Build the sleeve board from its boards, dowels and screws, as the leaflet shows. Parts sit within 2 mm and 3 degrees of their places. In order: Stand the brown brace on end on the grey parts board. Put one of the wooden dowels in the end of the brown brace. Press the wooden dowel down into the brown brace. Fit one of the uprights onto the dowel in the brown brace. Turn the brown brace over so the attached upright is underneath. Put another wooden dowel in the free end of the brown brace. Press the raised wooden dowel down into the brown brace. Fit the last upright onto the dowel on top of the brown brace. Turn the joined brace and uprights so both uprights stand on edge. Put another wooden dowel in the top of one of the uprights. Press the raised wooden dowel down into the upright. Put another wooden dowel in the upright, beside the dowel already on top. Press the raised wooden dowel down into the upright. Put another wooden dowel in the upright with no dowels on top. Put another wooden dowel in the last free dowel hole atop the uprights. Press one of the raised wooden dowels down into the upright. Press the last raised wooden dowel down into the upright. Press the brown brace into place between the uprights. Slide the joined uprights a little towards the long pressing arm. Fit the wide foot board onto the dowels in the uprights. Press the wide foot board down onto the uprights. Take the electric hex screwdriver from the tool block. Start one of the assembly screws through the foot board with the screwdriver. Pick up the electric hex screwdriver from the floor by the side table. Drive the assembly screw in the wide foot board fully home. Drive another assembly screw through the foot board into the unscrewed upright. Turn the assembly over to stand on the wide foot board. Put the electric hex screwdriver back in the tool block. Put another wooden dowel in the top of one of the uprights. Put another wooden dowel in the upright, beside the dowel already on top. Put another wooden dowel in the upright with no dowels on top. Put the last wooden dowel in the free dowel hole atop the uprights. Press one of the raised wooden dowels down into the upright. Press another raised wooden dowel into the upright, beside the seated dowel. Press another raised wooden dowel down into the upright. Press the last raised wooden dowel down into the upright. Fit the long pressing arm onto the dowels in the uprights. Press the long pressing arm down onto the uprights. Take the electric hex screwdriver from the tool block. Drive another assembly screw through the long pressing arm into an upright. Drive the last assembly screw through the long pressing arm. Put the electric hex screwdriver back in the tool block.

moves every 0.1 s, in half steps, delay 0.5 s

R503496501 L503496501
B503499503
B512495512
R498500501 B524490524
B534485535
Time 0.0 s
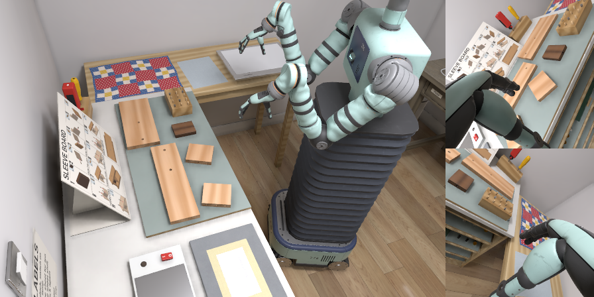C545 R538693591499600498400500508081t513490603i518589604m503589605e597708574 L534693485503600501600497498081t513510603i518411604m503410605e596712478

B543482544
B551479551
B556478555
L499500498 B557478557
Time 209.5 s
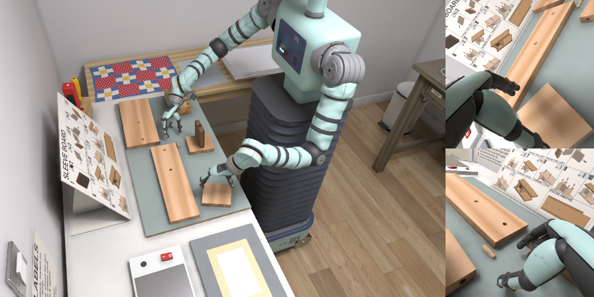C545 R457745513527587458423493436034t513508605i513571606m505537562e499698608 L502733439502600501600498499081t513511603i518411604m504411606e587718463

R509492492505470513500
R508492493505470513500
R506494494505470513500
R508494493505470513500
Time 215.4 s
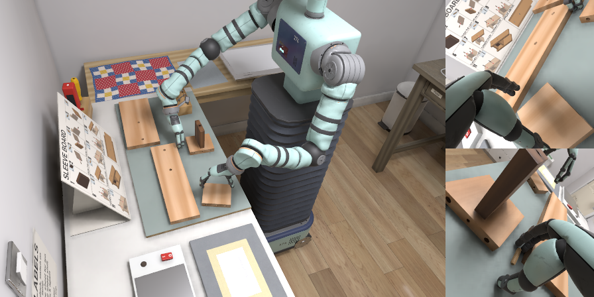C545 R461749505502600500529499404051t513508604i518571605m504571605e492689586 L503733439502600501600498499081t513511603i518411604m504411606e587718463

R498498513
R498498513
R497496511500498500500
R497496511
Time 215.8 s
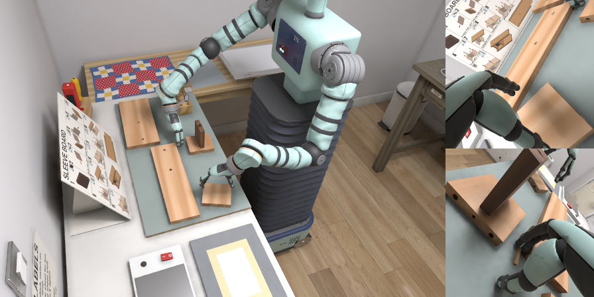C545 R460749508502600500529499404051t513508604i518571605m504571605e492689588 L503733439502600501600498499081t513511603i518411604m504411606e587718463

R495498512
R496498514500498500500
R498498513
R497498511500498500500
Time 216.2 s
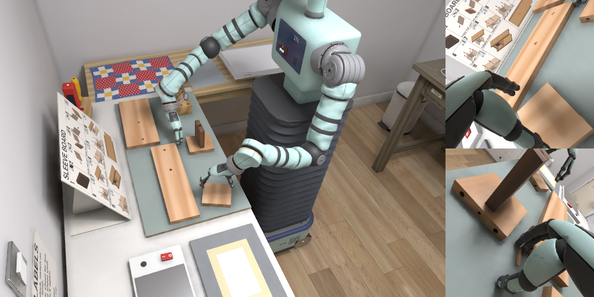C545 R459749510502600500529499404051t513508604i518571605m504571605e492689590 L503733439502600501600498499081t513511603i518411604m504411606e587718463

R498496513500498500500
R498496513500498500500m500499500
R497498511500498500500
R497498511500498500500
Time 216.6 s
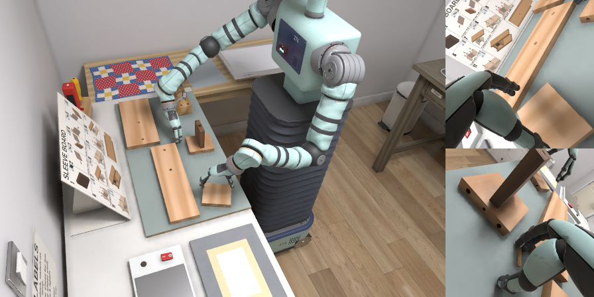C545 R458749512502600500530499405051t513508604i518571605m504571605e491689591 L503733439502600501600498499081t513511603i518411604m504411606e587718463

R497496511
R495496512500498500500
R497496511
R497498511500498500500
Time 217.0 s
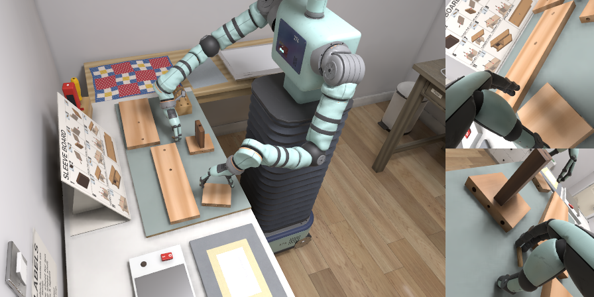C545 R457749514502600500532499405050t513508604i518571605m504571605e491689592 L502733439502600501600498499081t513511603i518411604m504411606e587718463

R497498511
R497496511500498500500
R497498511
R499498510500498500500
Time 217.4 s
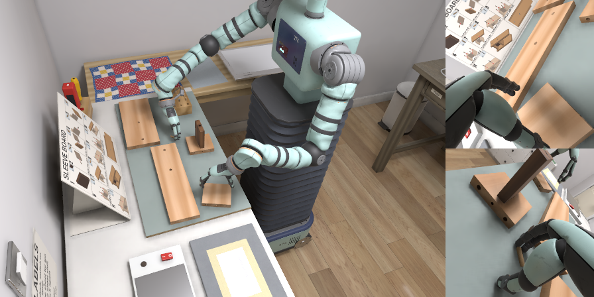C545 R456749517502600500533499406050t513508604i518571605m504571605e491689593 L503733439502600501600498499081t513511603i518411604m504411606e587718463

R499496510
R497496511500498500500
R497498511
R497498511501498502500
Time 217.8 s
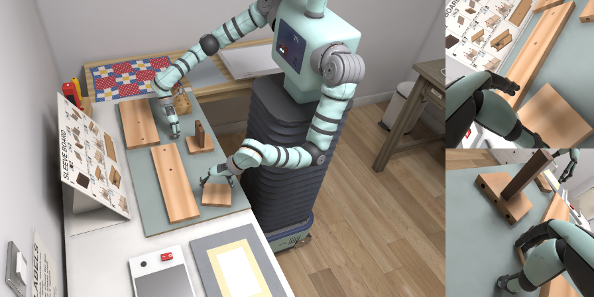C545 R455749519502600500535499406050t513508604i518571605m504571605e491689594 L503733439502600501600498499081t513511603i518411604m504411606e587718463

R495496512
R496498514500498500500
R498498513
R497498511500498500500
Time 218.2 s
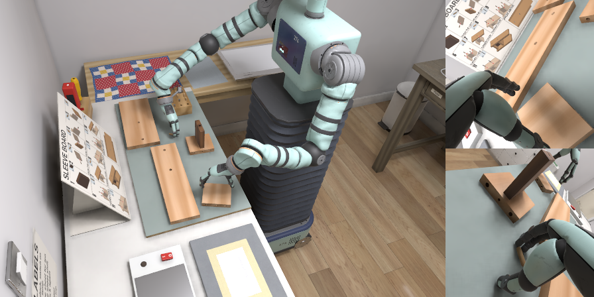C545 R454749521502600500536499407050t513508604i518571605m504571605e491689595 L502733439502600501600498499081t513511603i518411604m504411606e587718463

R497498511
hold
R500496504
hold
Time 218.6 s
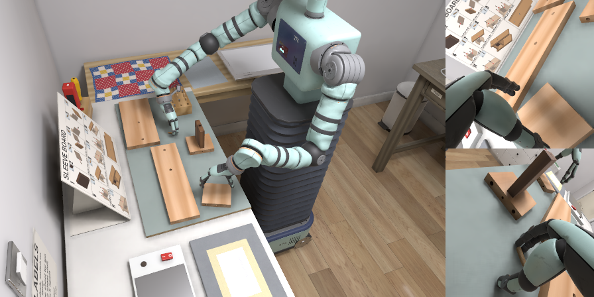C545 R453749523502600500537499407051t513508604i518571605m504571605e491689596 L503733439502600501600498499081t513511603i518411604m504411606e587718463

R501498502
hold
hold
hold
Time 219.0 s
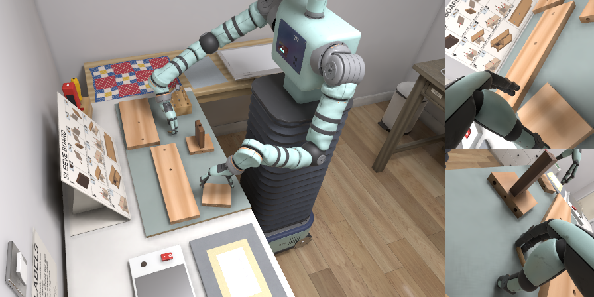C545 R452749525502600500538499407050t513508604i518571605m504571605e490688597 L503733439502600501600498499081t513511603i518411604m504411606e587718463

hold
hold
hold
hold
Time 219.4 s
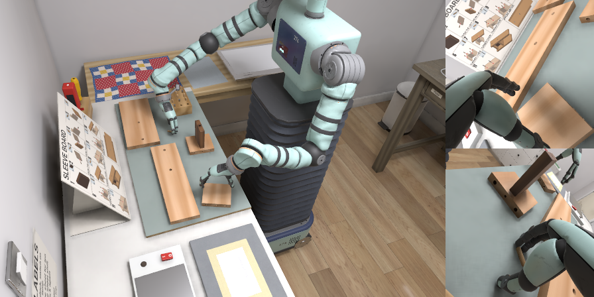C545 R452749525502600500538499407050t513508604i518571605m504571605e490688597 L503733439502600501600498499081t513511603i518411604m504411606e587718463

hold
hold
hold
hold
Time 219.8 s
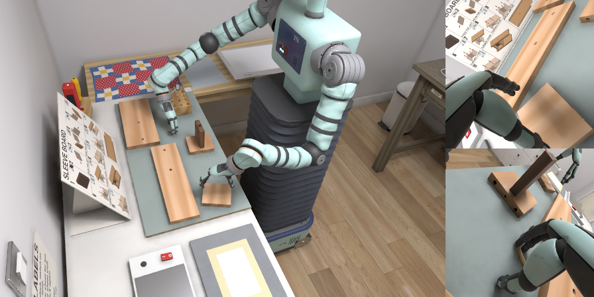C545 R452749525502600500538499407050t513508604i518571605m504571605e490688597 L503733439502600501600498499081t513511603i518411604m504411606e587718463

hold
hold
Rm499501500
hold
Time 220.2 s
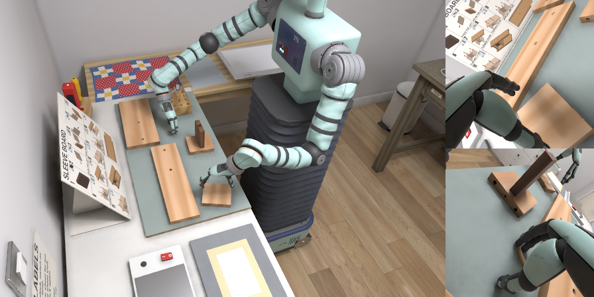C545 R452749525502600500538499407050t513508604i518571605m504571605e490688597 L503733439502600501600498499081t513511603i518411604m504411606e587718463

Ri500499499
hold
hold
Ri500501501m500500501
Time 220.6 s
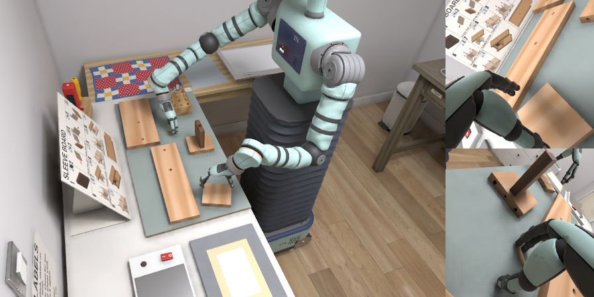C545 R452749525502600500538499407050t513508604i518571605m504571605e490688597 L503733439502600501600498499081t513511603i518411604m504411606e587718463

Ri500501501
Rm501500501
Rm501500500
hold
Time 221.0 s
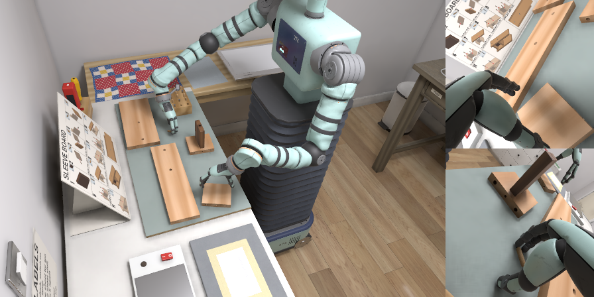C545 R452749525502600500538499407050t513508604i518570605m503571605e490688597 L503733439502600501600498499081t513511603i518411604m504411606e587718463

R503498501500498500500
hold
R503496501
R505494497
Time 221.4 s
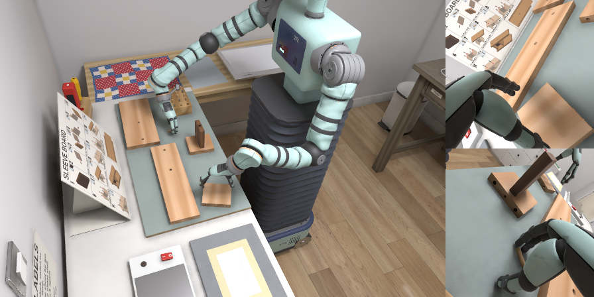C545 R452749525502600500538499407050t513508604i518571606m503571606e490688597 L503733439502600501600498499081t513511603i518411604m504411606e587718463

R504486495500504500500
R502478496500508500500
R501478497500514500500
R498480497500520500500
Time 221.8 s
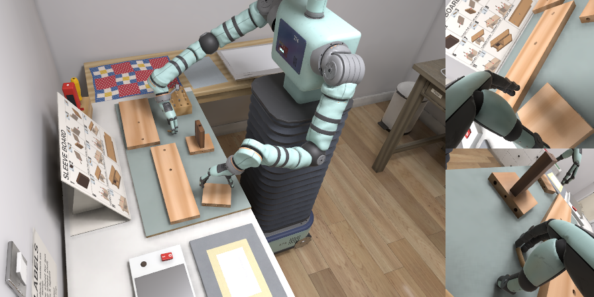C545 R452749525502600500539499408050t513508604i518571606m504571605e490688597 L502733439502600501600498499081t513511603i518411604m504411606e587718463

R495486496498524501500
R494492494498526501500
R494496494500528500500
R497498495500530500500
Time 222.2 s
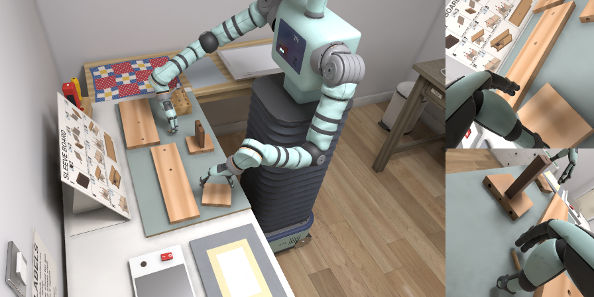C545 R453746524502600500532499405050t513508604i518571606m504571605e490688599 L502733439502600501600498499081t513511603i518411604m504411606e587718463

R497498495500530500500
R495496496500528500500e499496510
R496496498498528501500
R497496495498526501500
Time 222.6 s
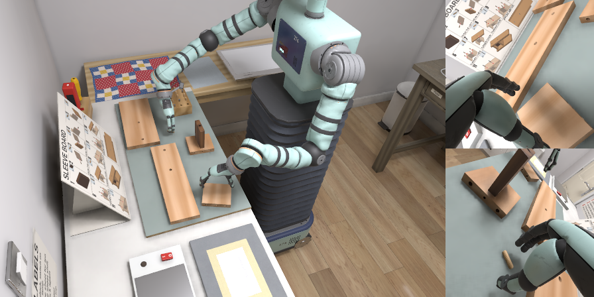C545 R451744523502600500513499401050t513508604i518571606m504571605e490688602 L503733439502600501600498499081t513511603i518411604m504411606e587718463

R498496497500522500500
R499496498500514500500
R502496499500506500500
R503496501500502500500
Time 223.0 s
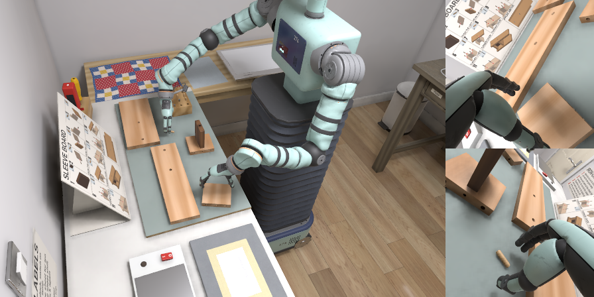C545 R450744522502600499490499400050t513508604i518571606m504571605e491688605 L502733439502600501600498499081t513511603i518411604m504411606e587718463

hold
hold
hold
Rt500499500i500501500m500498499
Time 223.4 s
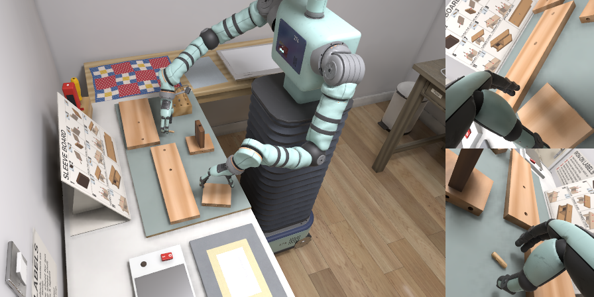C545 R449744521502600499479499402050t513508604i518571606m504571605e491688605 L502733439502600501600498499081t513511603i518411604m504411606e587718463

Rt500494501i499507501m500486494
Rt500489500i497510500m500474481
Rt501487500i496515499m501471467
Rt500487498i496510498m501479467
hold
Ri499503499
Rm500499495
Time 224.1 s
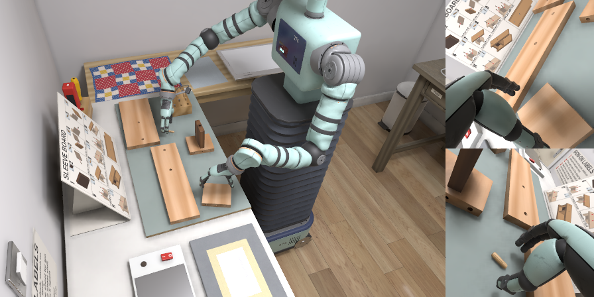C545 R449744521502600499479499402052t513505605i517575606m504563602e491688606 L502733439502600501600498499081t513511603i518411604m504411606e587718463

Rm500500496
Rt500507501i500493501
Rt500511498i500487494
R503498501t500514492i500485489
